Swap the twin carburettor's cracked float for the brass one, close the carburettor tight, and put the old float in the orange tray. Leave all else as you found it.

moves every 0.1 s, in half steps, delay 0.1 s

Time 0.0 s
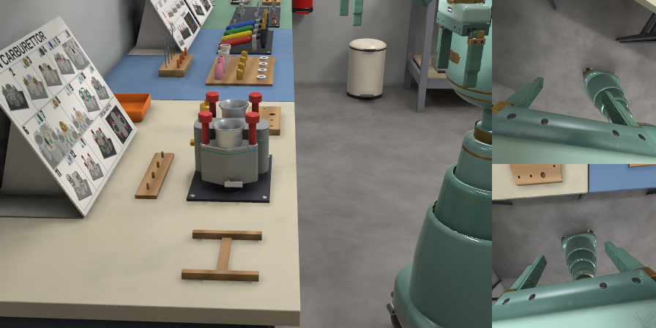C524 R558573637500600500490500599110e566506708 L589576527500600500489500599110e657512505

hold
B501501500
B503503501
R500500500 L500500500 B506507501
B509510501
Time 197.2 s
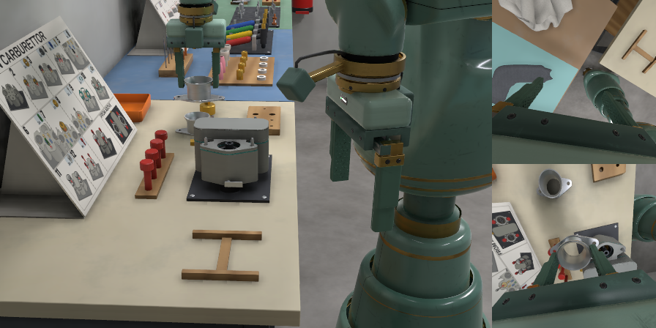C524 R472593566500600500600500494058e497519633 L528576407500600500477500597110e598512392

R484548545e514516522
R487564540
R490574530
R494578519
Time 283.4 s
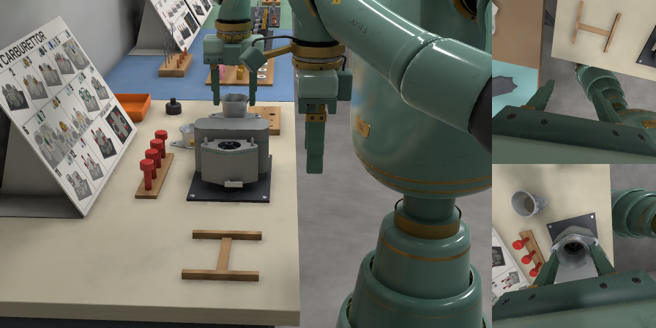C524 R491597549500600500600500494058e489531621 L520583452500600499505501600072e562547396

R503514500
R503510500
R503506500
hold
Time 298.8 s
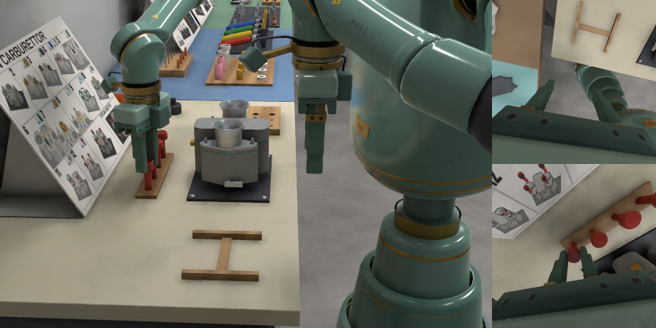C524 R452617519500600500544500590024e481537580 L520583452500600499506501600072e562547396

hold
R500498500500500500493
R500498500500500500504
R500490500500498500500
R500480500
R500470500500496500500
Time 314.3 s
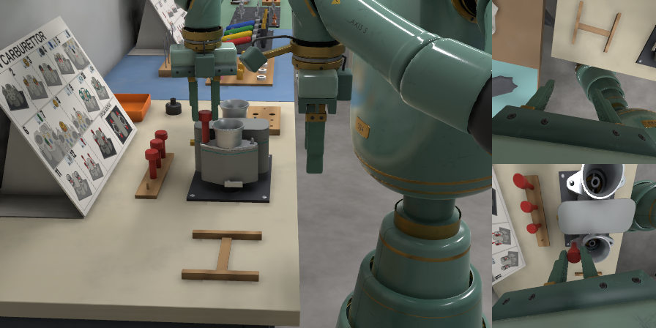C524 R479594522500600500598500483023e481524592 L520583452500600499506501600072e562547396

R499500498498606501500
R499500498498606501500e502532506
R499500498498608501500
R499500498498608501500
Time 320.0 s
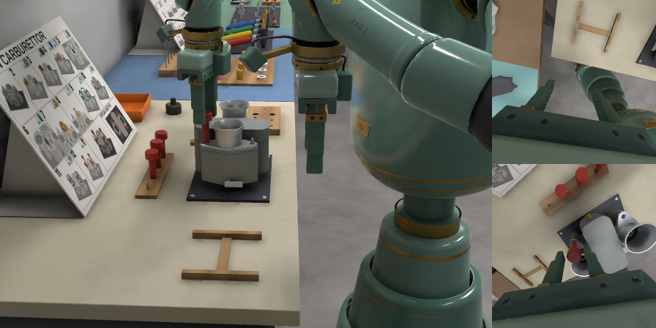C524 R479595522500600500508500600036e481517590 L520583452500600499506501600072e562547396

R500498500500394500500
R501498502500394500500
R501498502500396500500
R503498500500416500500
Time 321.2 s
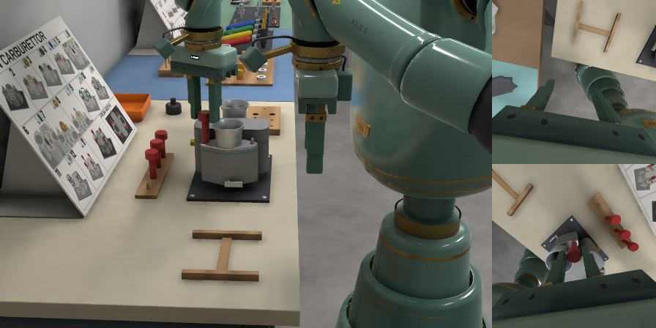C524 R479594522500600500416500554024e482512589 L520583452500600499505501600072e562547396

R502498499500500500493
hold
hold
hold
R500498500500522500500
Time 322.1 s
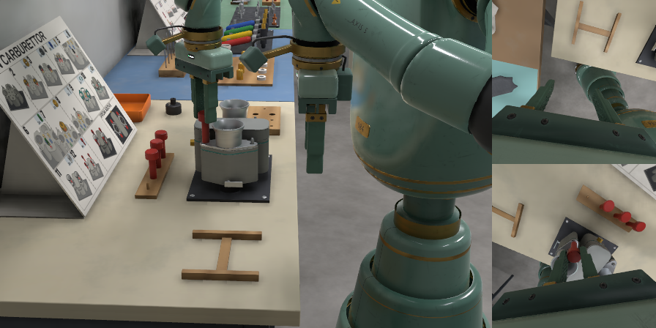C524 R479594522500600500454500589023e482514589 L520583452500600499505501600072e562547396

R500500500500606500500
R500500500500608500500
R500498500500608500500
R500498500500606500500
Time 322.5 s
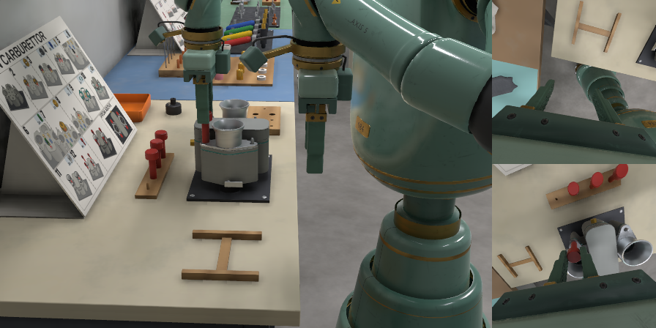C524 R479594522500600500533500594023e481517591 L520583452500600499505501600072e562547396

R502498499500606500500
R502498499500606500500
R502500499500606500500e498526504
R502500499500606500500
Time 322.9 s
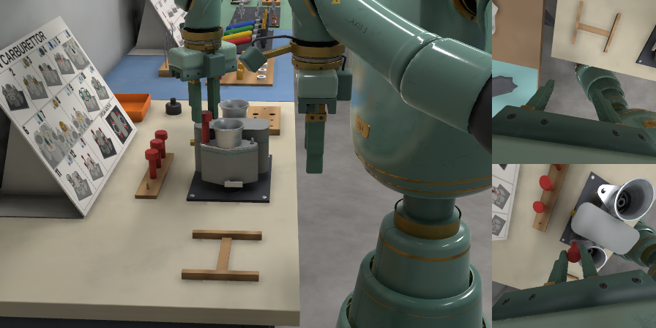C524 R479594522500600500595500532023e481522592 L520583452500600499505501600072e562547396

R502498499500606500500
R502498499500606500500
R502498499500606500500
R500500500498606501500
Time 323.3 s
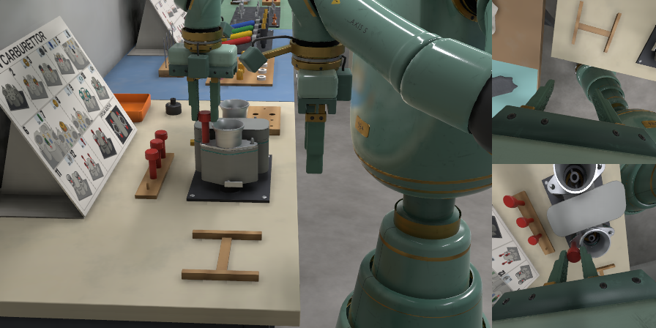C524 R479594521500600500593500464023e481526593 L520583452500600499505501600072e562547396

R500500500498608501500
R500500500500608500500
R500498500500606500500
R502498499500606500500
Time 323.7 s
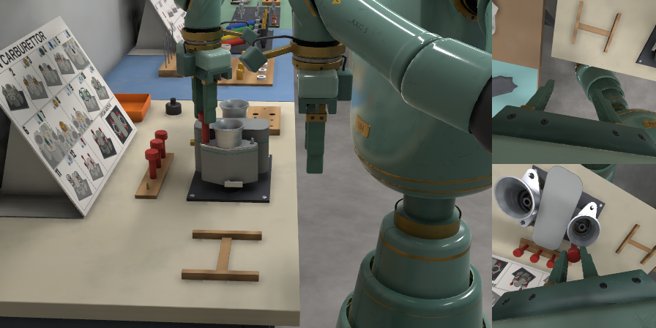C524 R479594521500600500528500404023e481531593 L520583452500600499505501600072e562547396

R502498499500606500500
R502500499500606500500
R502500499500606500500
R502500499500606500500
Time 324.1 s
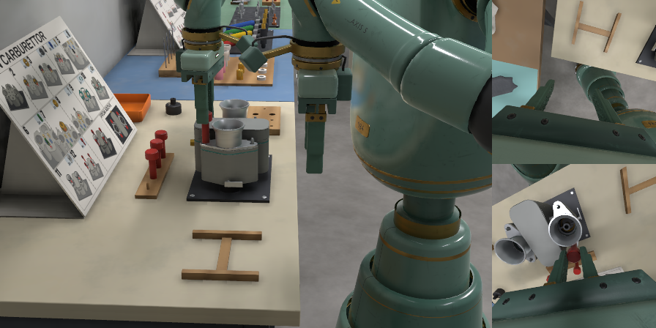C524 R479594521500600500451500413023e481537594 L520583452500600499506501600072e562547396

R502500499500606500500
R502500499500606500500e506538498
R500500500500606500500
R500500500498606501500
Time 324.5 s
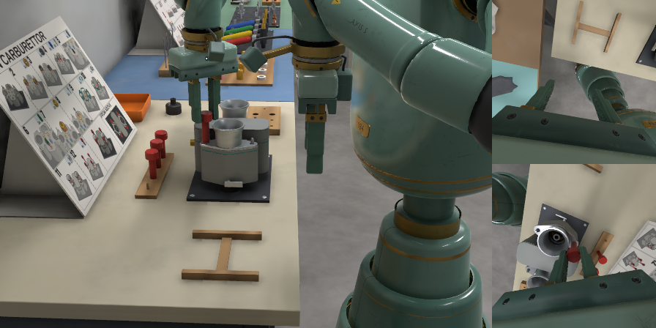C524 R478594522500600501403500475023e482544593 L520583452500600499505501600072e562547396

R499500498498606501500
R500500497498606501500
R500500497498604501500
R500500497498584501500
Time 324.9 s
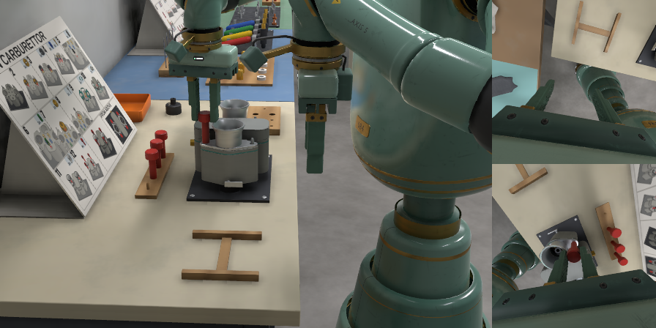C524 R479594522500600501410500544023e484550592 L520583452500600499506501600072e562547396

R499500498498560501500e512538493
R499500498498532501500
R499500498497510500500
hold
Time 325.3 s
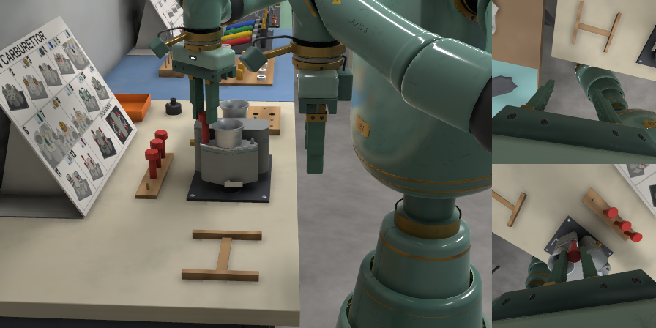C524 R479594522500600501426500567023e485555592 L520583452500600499505501600072e562547396

hold
R499500498500498500514
R499500498500498500513
R502500499
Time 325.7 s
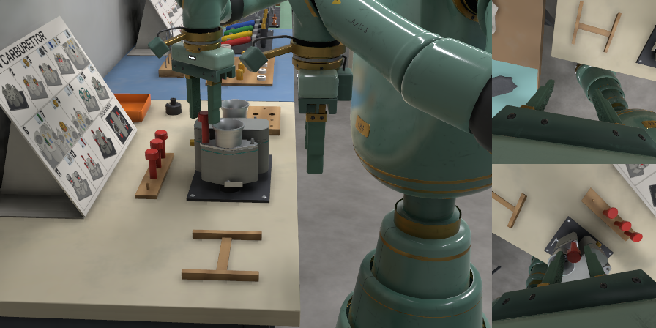C524 R478595521500600501426500567036e485555591 L520583452500600499505501600072e562547396

hold
R503498500498496501500
R501500502500478500500
R501500502500454500500
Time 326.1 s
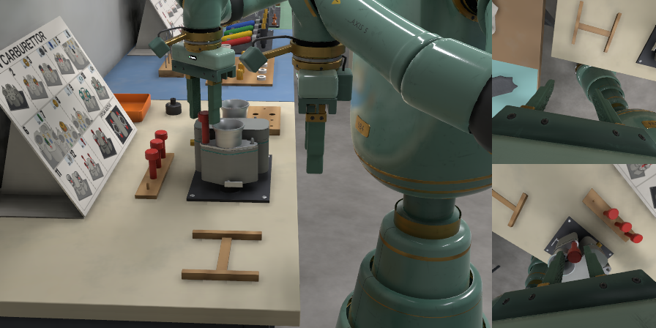C524 R478595521500600501421500562036e485555592 L520583452500600499505501600072e562547396

R500498500500426500500
R500498500500404500500
R501498502500396500500
R501498502500394500500e490460507
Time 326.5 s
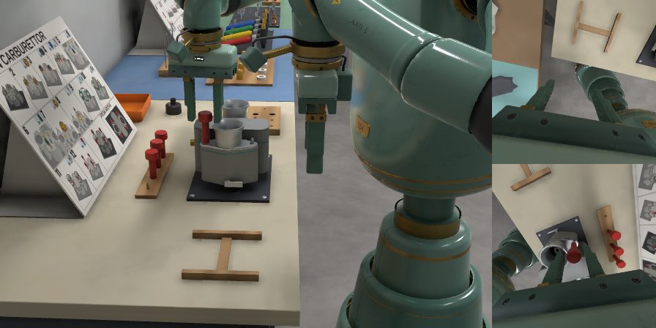C524 R478595521500600501400500490036e483549593 L520583452500600499505501600072e562547396

R501500502500394500500
R502500499500394500500
R502498499500394500500
R500498500500394500500
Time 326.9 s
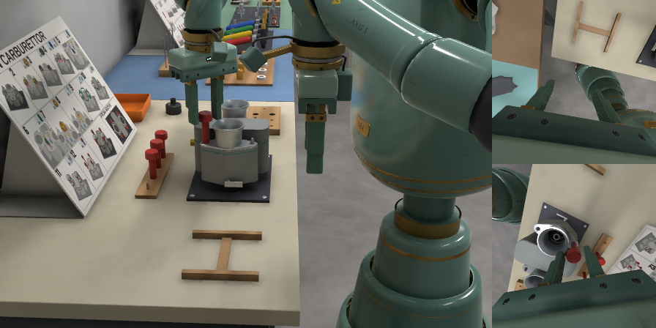C524 R478595521499600500438500421036e482541594 L520583452500600499505501600072e562547396

R501500502500394500500
R501498502500394500500
R500498500500394500500
R500498500500394500500
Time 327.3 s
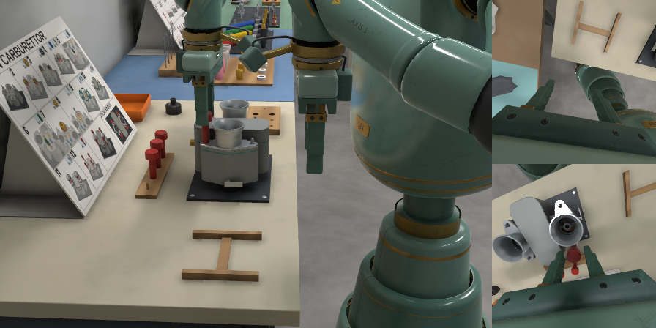C524 R478595521499600500504500400036e481534594 L520583452500600499505501600072e562547396

R503498500500394500500
R503498500500394500500
R500500500500394500500
R500500500500394500500
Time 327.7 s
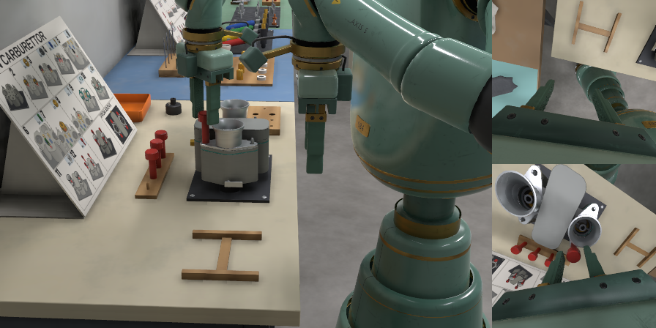C524 R479595521499600500581500442036e481529593 L520583452500600499505501600072e562547396

R501498502500394500500
R501498502500394500500
R501500502502394499500
R500498500502394499500
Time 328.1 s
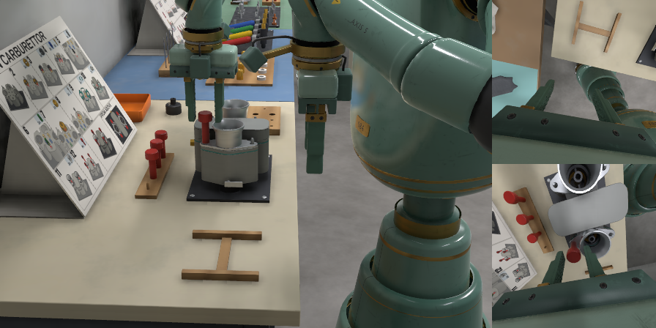C524 R479595522500600500600500508036e481523592 L520583452500600499505501600072e562547396

R500498500499394498500
R500498500499394498500
R500498500500394500500
R500500500500394500500
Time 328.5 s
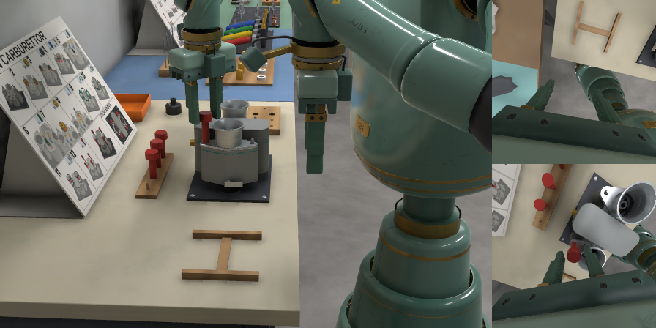C524 R479595522500600500563500577036e481519591 L520583452500600499505501600072e562547396

R500500500500394500500
R502498499500394500500
R502498499500394500500
R501500502500394500500
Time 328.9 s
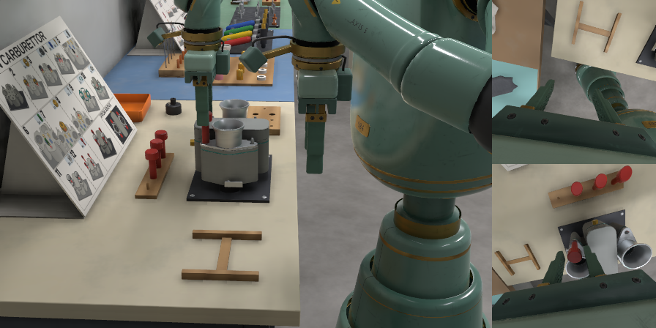C524 R479595521500600500488500599036e481515589 L520583452500600499505501600072e562547396

R501500502500394500500
R500498500500396500500
R500498500500416500500
R500498500500440500500
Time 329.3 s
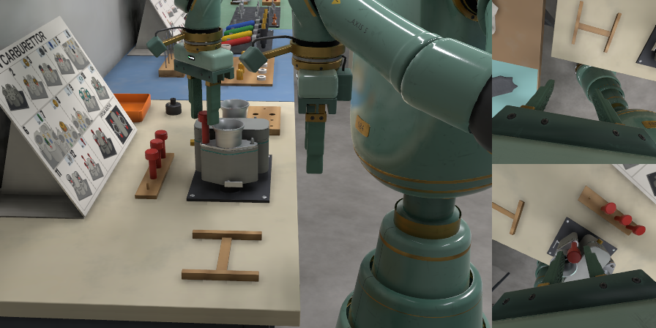C524 R478595521500600500424500566036e482512588 L520583452500600499505501600072e562547396

R501500502500468500500
R501500502500490500500
hold
R500498500500500500493
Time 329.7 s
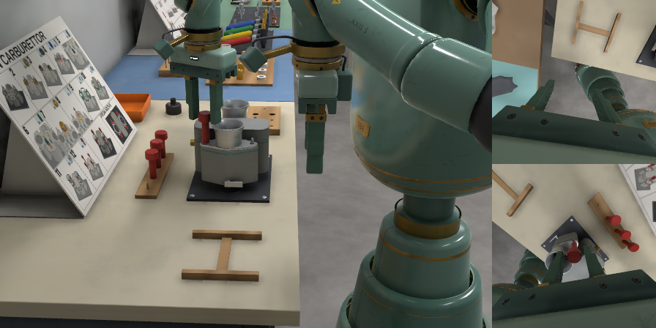C524 R478595522500600500416500554036e482512588 L520583452500600499505501600072e562547396

hold
R500500500500500500493
hold
R501500502500500500493
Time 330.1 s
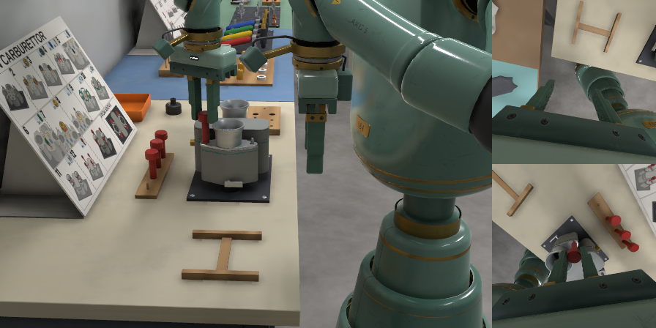C524 R478595521500600500416500554024e482512588 L520583452500600499505501600072e562547396

hold
hold
hold
R501500502500522500500
R501500502500548500500e498512504
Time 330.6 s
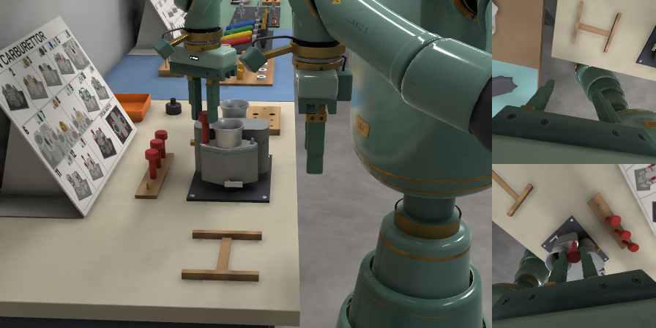C524 R478595521500600500419500559023e482512589 L520583452500600499505501600072e562547396

R501500502500576500500
R503500500500598500500
R503500500500606500500
R503500500500606500500
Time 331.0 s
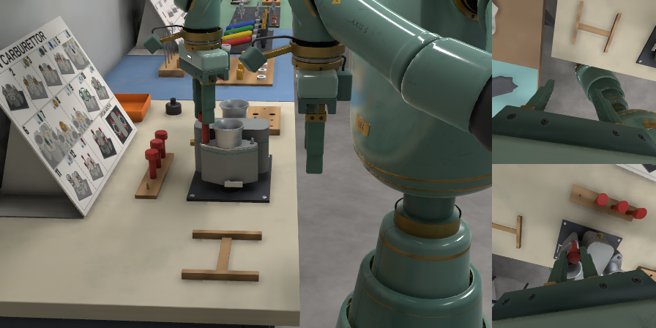C524 R478595522500600500474500597023e481515590 L520583452500600499505501600072e562547396

R503500500500606500500
R502500499500608500500
R502500499500608500500
R502500499500608500500
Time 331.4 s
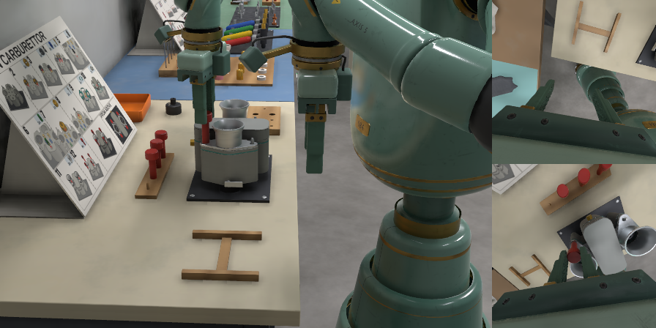C524 R479595522500600500561500580023e481518591 L520583452500600499506501600072e562547396

R502500499499608498500
R502500499499606498500
R500500497500606500500
R500500497500608500500
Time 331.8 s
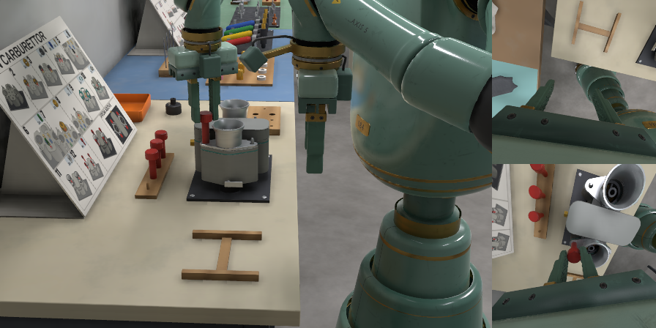C524 R479595522500600500598500521023e481522592 L520583452500600499506501600072e562547396

R500500497500608500500
R500500497498608501500
R500500497498608501500e499532506
R500500497498606501500
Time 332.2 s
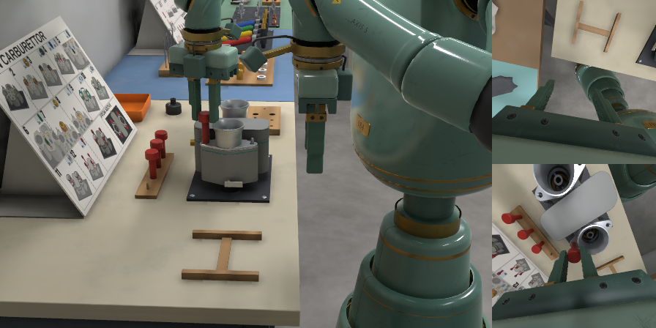C524 R479595522500600500582500443023e481528593 L520583452500600499505501600072e562547396

R499500498498606501500
R499500498498608501500
R499500498498608501500
R499500498500608500500
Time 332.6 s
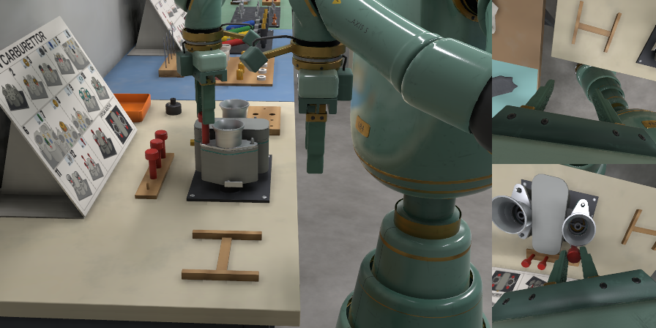C524 R479595521500600500505500400023e481534594 L520583452500600499505501600072e562547396

R499500498500608500500
R497500500498608501500
R498500501500608500500
R498500501500608500500
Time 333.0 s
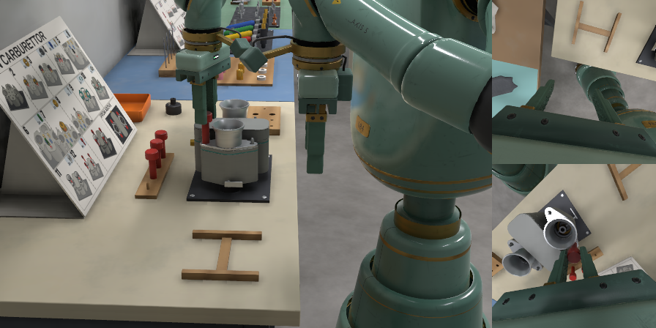C524 R479595521500600500438500421023e482539594 L520583452500600499505501600072e562547396

R498500501500606500500
R498500501500606500500
R498498501500598500500
R498498501500588500500
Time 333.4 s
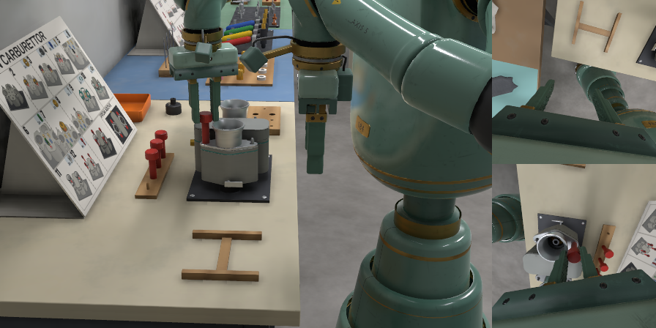C524 R478595521500600501400500495023e483545593 L520583452500600499505501600072e562547396

R501498502500578500500
R501498502500568500500
R501500502500558500500
R501500502500552500500
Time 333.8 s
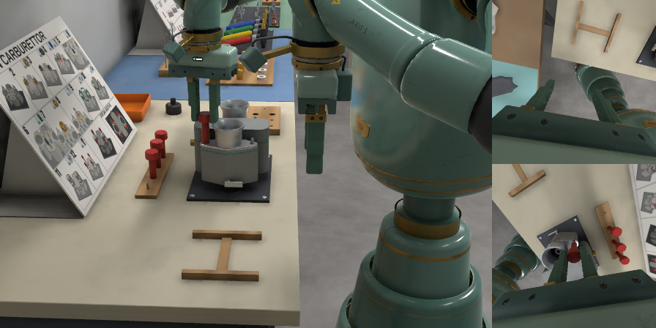C524 R478595522500600501410500543023e484550593 L520583452500600499506501600072e562547396

R501500502500544500500
R500500500500536500500e506520498
R500500500500530500500e509528496
R500500500500524500500
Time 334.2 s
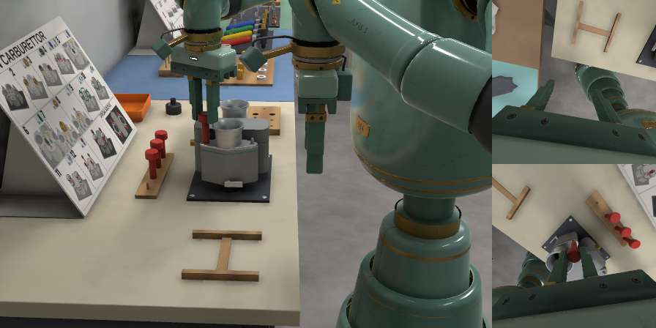C524 R479595522500600501423500564023e485554592 L520583452500600499505501600072e562547396

R500500500498514501500
hold
hold
R500500500500502500515
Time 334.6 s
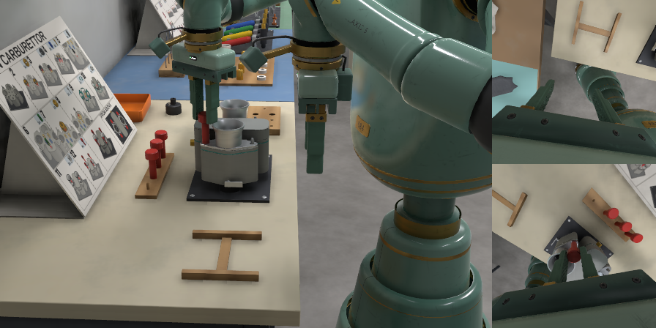C524 R479595522500600500425500566023e485555592 L520583452500600499505501600072e562547396

hold
hold
hold
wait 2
R500490500500482500500
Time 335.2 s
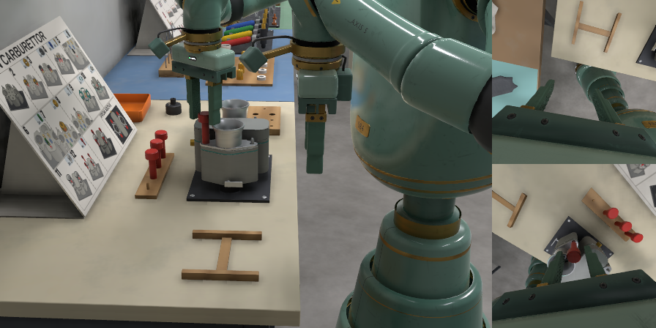C524 R478595522500600500426500567038e485555592 L520583452500600499506501600072e562547396

R500480500500460500500e494484499
R503472500500436500500
R503468500500420500500
R500476503500412500500
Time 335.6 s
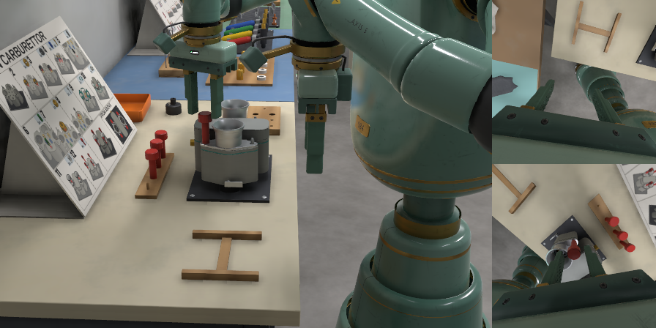C524 R479590521500600500407500536038e484549592 L520583452500600499505501600072e562547396

R496486505500412500500
R493490508500412500500
R493492510500412500500
R491494514500412500500
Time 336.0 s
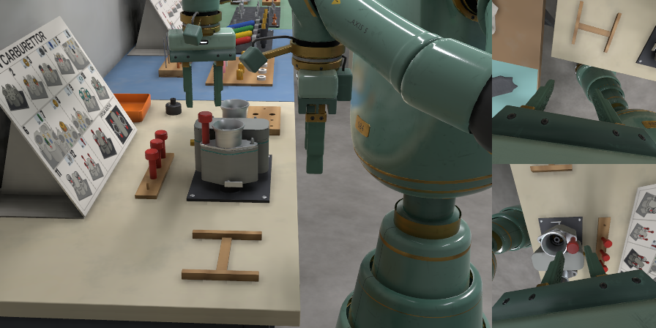C524 R477587523500600500405500470038e482542595 L520583452500600499505501600072e562547396

R488496517500412500500
R486496518500410500500
R486496518500410500500
R487496520500412500500
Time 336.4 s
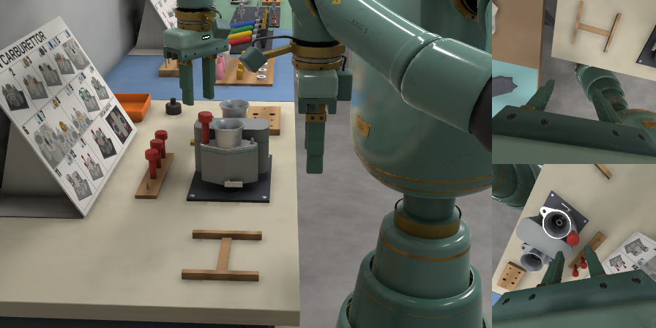C524 R475587526500600500444500417038e482535599 L520583452500600499505501600072e562547396

R486498521500412500500
R485502524500412500500
R483504528500412500500
R478506531500410500500
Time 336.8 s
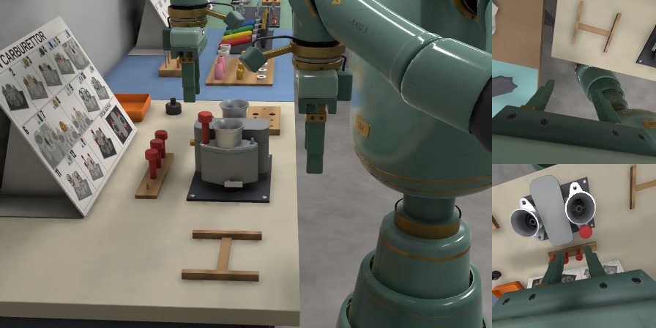C524 R471587531500600500508500400038e482530603 L520583452500600499505501600072e562547396

R475510534500410500500
R473514538500412500500
R472514539500412500500
R473514538500410500500
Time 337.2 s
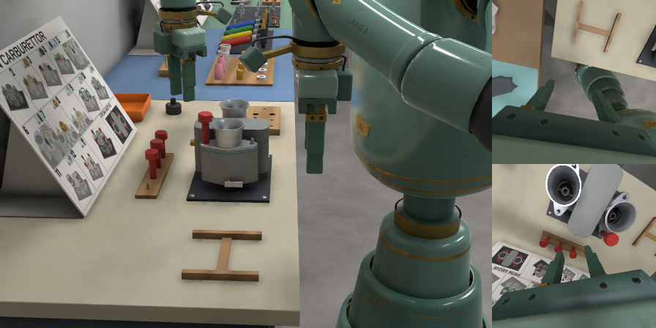C524 R466590538500600500569500427038e484527609 L520583452500600499505501600072e562547396

R473516538498410501500
R476518535498412501500
R478520534500410500500
R478524531501406502500
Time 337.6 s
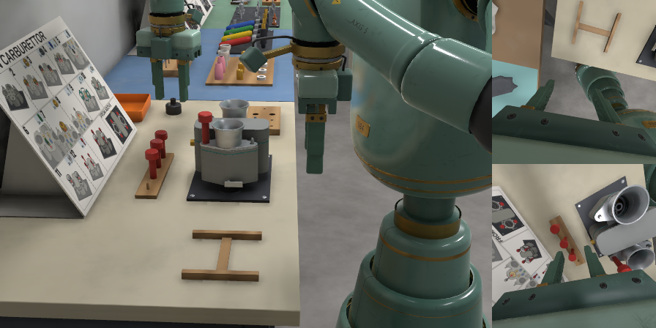C524 R460593546500600499599500486038e485525614 L520583452500600499505501600072e562547396

R478528531501402502500
R480532533500398500500
R481538532500398500500
R484542525500410500500
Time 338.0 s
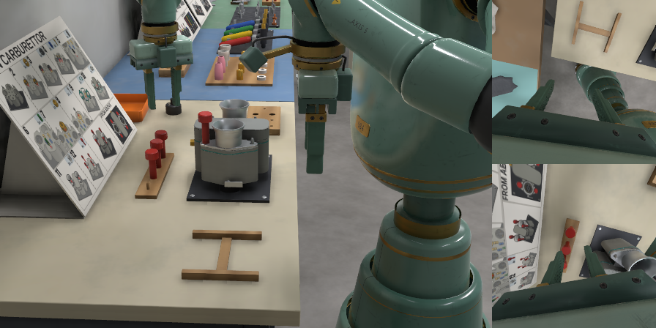C524 R455602554500600500576500565038e486526616 L520583452500600499505501600072e562547396

R486546515500426500500
R492552506500450500500
R498554501500472500500
R501546502
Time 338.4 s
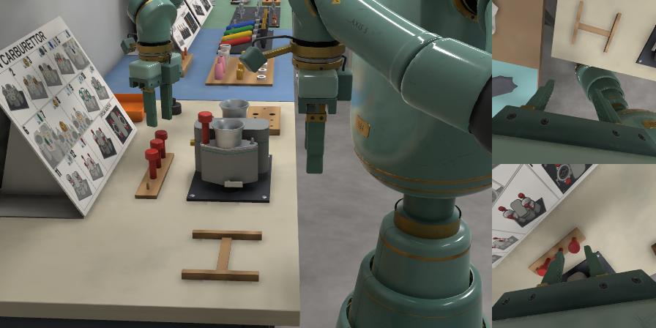C524 R453611556501600500546500589038e486530615 L520583452500600499505501600072e562547396

R501532502
R500514500
R502504499
hold
